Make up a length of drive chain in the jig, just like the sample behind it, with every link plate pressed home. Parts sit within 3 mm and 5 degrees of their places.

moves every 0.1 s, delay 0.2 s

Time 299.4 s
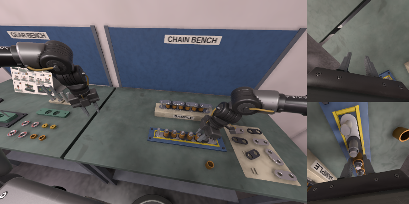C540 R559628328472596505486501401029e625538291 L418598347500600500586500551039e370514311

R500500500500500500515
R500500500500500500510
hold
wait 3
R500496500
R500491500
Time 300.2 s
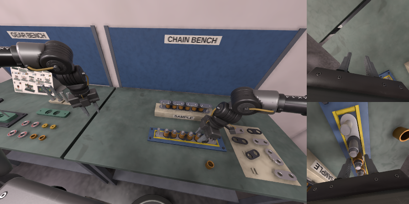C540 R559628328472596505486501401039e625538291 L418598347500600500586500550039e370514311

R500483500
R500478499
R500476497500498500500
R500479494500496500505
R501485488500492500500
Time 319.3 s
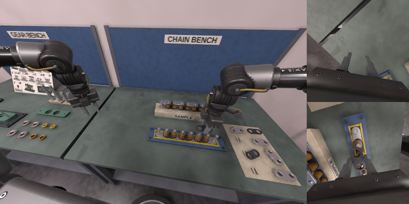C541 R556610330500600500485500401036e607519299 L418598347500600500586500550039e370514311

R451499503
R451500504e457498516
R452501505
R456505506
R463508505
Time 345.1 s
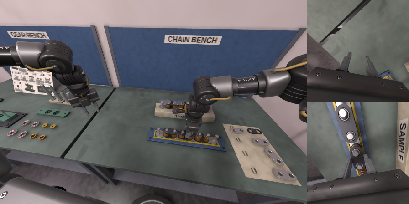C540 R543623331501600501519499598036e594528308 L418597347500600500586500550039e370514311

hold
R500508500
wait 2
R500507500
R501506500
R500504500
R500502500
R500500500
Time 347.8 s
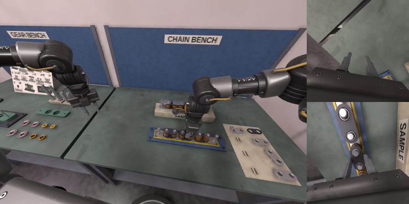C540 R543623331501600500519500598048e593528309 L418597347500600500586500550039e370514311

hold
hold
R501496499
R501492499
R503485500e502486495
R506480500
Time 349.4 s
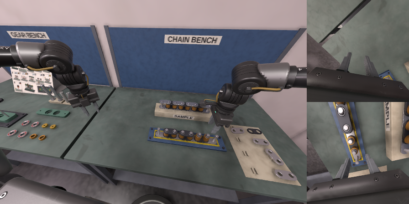C540 R579609330500600500518500598046e618518290 L418598347500600500586500551039e370514311

R545504508
R546504508
R545504508500499499500
R545505508500498499500
R544506508501498500500e509504491
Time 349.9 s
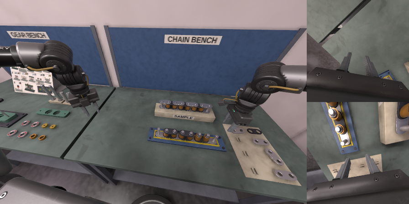C540 R600611333500600500516500599046e627522283 L418598347500600500586500550039e370514311

R546507509e508504493
R546506509501499500500
R546506509500498499500
R546506508
R545506509
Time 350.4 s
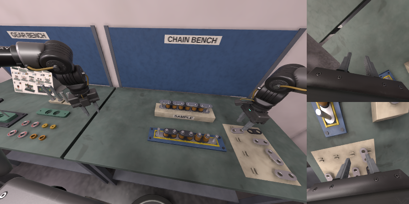C540 R623615337500600500513500599046e631525280 L418598347500600500586500550039e370514311

R544509508501499500500e502516504
R541512507
R540517504
R537520502e499523509
R531522501e498525509
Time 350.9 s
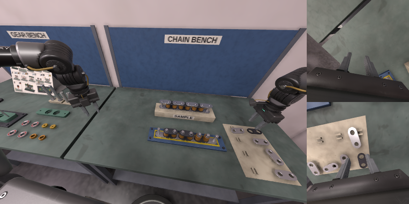C540 R647621341499600500511500599046e631532283 L418597347500600500586500550039e370514311

R523520500e497523508
R513518500e497519506
R505514500e499515503
R501511500e500509501
R501507500
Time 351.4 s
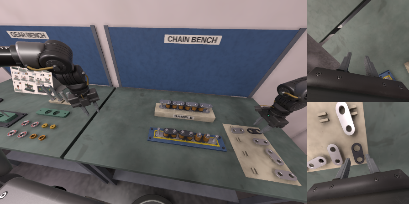C541 R655631341500600500511500599046e630543286 L418598347500600500586500550039e370514311

R500504500
hold
hold
hold
hold
hold
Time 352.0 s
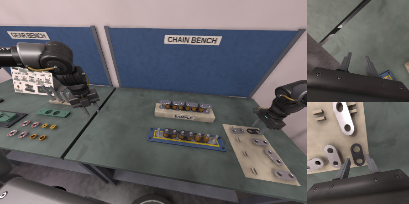C540 R655632341500600501511499599046e630544286 L418598347500600500586500551039e370514311

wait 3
R500502500
R499504500
R498507501499500500500
R499508501
R499509501
R499508500
R499505500
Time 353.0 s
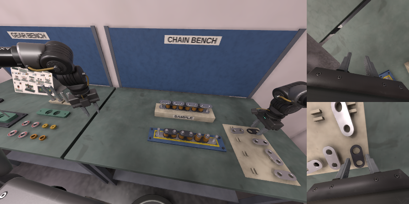C541 R655635341500600500511500599046e629547288 L418598347500600500586500551039e370514311

R500503500
hold
hold
hold
R500500500500500500460
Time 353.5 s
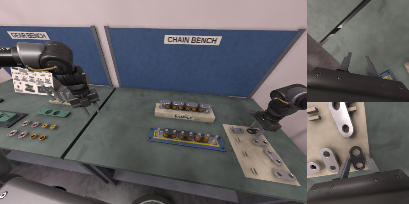C541 R655637341500600500511500599046e629548288 L418598347500600500586500551039e370514311

R500500499500500500460
R500500499500500500460
R500499500500500500464
hold
hold
hold
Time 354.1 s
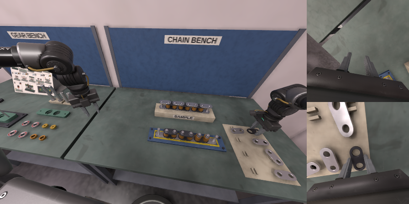C540 R654637341500600500511500599036e629548288 L418598347500600500586500551039e370514311

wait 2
R500497500
R500493499
R498487498
R495481497
R488475495500501500500
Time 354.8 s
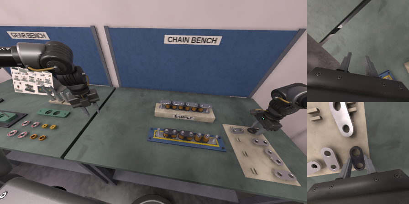C541 R654635341500600500511500599036e630546287 L418598347500600500586500551039e370514311

R480471493
R473470491500502500500
R470471490
R466475489499502500500e506479486
R462480490e501478490
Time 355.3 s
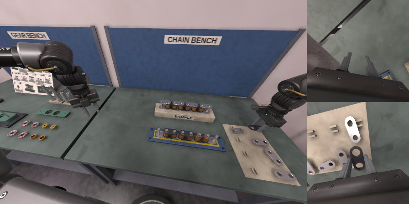C540 R644621338500600500513500599036e635536279 L418598347500600500586500550039e370514311

R458486490e500483493
R455490490e499488496
R454493491e496486500
R454495492e493487503
R454496492e492490506
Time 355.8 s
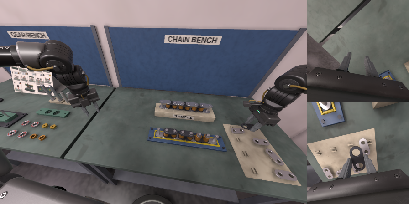C540 R621613333501600500514500599036e635527276 L418598347500600500586500550039e370514311

R453496491
R454495492
R454496491
R453496491e484489513
R454497490e480484514
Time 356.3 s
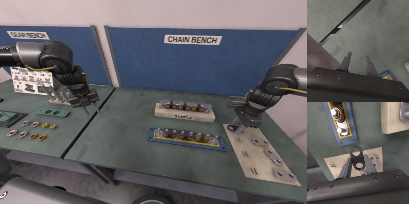C540 R600611329501600499514500599036e630524281 L418598347500600500586500551039e370514311

R453497493e477487517
R453500495e477494520
R454503498e475499522
R457505499e474501522
R465507500e478503518
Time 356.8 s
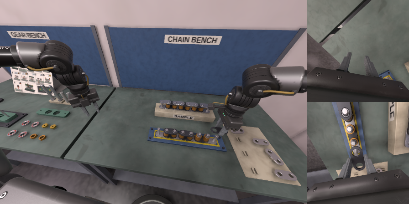C540 R574611326501600499515501599036e619519290 L418598347500600500586500551039e370514311

R476507500
R487509500
R495510500
R500511500
R501510500
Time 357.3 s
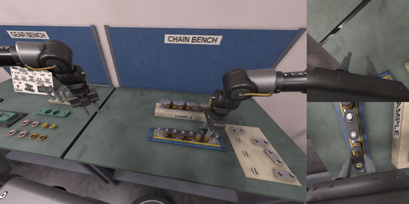C540 R565615327500600499514501599036e612521296 L418597347500600500586500550039e370514311

R500507500
R500504500
hold
hold
hold
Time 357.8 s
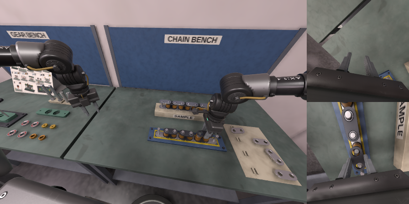C540 R565618327500600499514501599036e612523297 L418597347500600500586500550039e370514311

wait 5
R499500500
R499501501
R499502501501500500500
R499503501
R500505500
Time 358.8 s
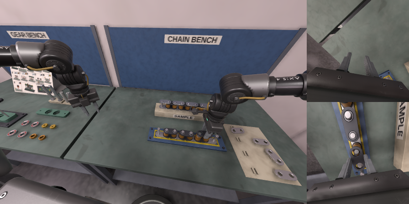C540 R565619327500600500514500599036e612524297 L418597347500600500586500551039e370514311

R500505500
R500504500
R500502500
R500501500
hold
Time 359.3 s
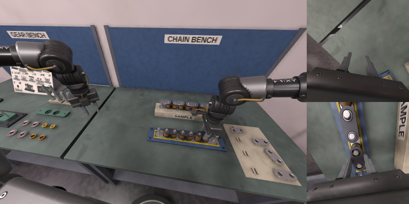C541 R565621327500600500514500599036e612525298 L418597347500600500586500551039e370514311

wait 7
R500500499
R500501499
R500502500
R500503500500499500500
R500503499
R500503499
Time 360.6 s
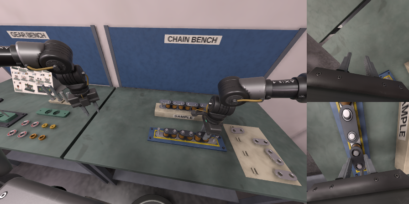C540 R565622327500600500514500599036e612526298 L418597347500600500586500551039e370514311

R501503500
R501503500
R501503500
R500504499
R500505500
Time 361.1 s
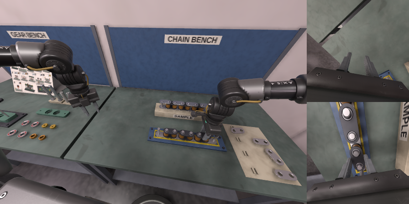C540 R565623327500600500513500599036e612527299 L418597347500600500586500550039e370514311

R500506500
hold
R501507499
hold
hold
R500506499499500500500
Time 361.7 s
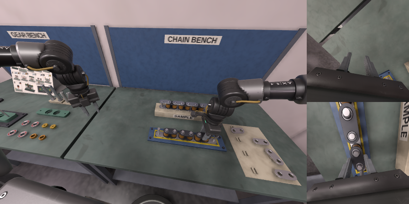C540 R565623327500600500514500599036e612527299 L418597347500600500586500551039e370514311

R500505499
R500503499
R500501499
R500499499
R500497499
R500496500
R500495500
hold
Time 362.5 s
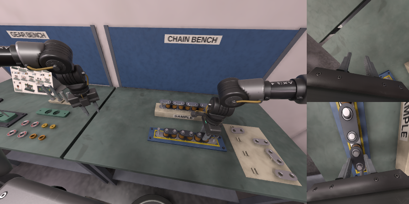C541 R565623327500600499514501599036e612527298 L418597346500600500586500551039e370514310

hold
hold
R500499500
R500500500
R500502500
R500502499
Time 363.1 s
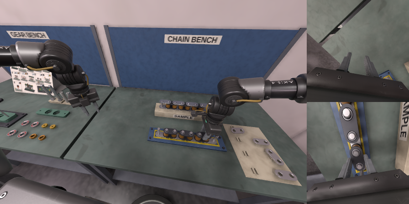C541 R565623327500600499514501599036e612527298 L418597347500600500586500550039e370514311

R500501499
R500501499
hold
hold
R500501500499500500514
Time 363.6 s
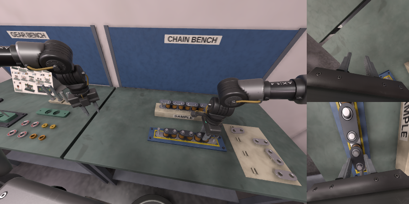C540 R565623327500600500514500599036e612527299 L418597347500600500586500550039e370514311

R500501500499500500510
hold
hold
hold
hold
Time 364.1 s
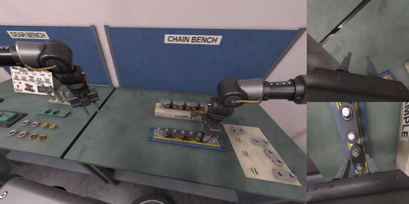C540 R565624327500600499514501599046e612527299 L418597347500600500586500551039e370514311

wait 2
R500496500
R500491500
R502484499
R506480499e504483491
R516479498
R527482497
R536486496
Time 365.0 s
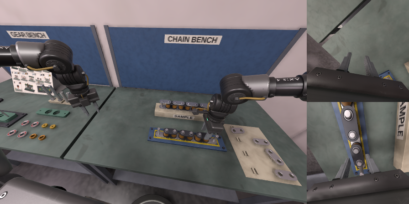C541 R567617327500600499514501599046e614521295 L418597347500600500586500551039e370514311

R542490496
R545492495
R546494495e526497474
R545498497e523500476
R545503499e521504478
